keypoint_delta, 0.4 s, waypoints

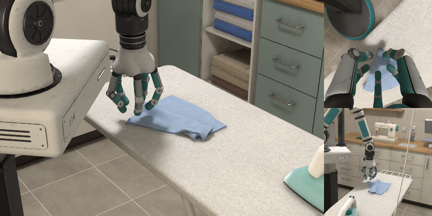R -71 561 1124, 0 100 1, 86 0 51, 47, tips 0 -32 147, 30 -10 146, 18 25 147, -18 25 146, -29 -10 147. Camera 1498, 0 45 89, 100 1 0

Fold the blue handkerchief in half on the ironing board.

R503521514498500504503501496t500500500i500500500m500500500r499500500l500500500
